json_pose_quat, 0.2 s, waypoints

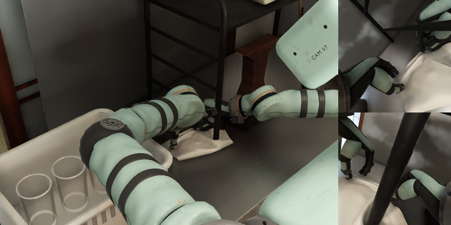R 558 -218 863, 32 46 -83, 94 -5 34, 0, tips 13 36 104, 15 43 106, 5 38 54. L 558 -114 869, 0 -4 -100, -99 16 0, 28, tips 13 -19 104, 18 -60 105, 3 -59 105. Camera -101 474 1604, 60 -54 -59, -67 -74 -1
{"right": {"position": [0.558, -0.218, 0.863], "rotation": [0.048, -0.663, -0.688, -0.290], "gripper": 0.000, "thumb": [0.013, 0.036, 0.104], "index": [0.015, 0.043, 0.106], "middle": [0.005, 0.038, 0.054]}, "left": {"position": [0.558, -0.114, 0.869], "rotation": [0.015, 0.649, -0.760, 0.016], "gripper": 0.028, "thumb": [0.013, -0.019, 0.104], "index": [0.018, -0.060, 0.105], "middle": [0.003, -0.059, 0.105]}}

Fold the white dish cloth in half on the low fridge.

{"right": {"position": [0.558, -0.218, 0.862], "thumb": [0.014, 0.041, 0.102], "index": [0.016, 0.035, 0.103]}, "left": {"position": [0.558, -0.114, 0.868], "gripper": 0.027}}
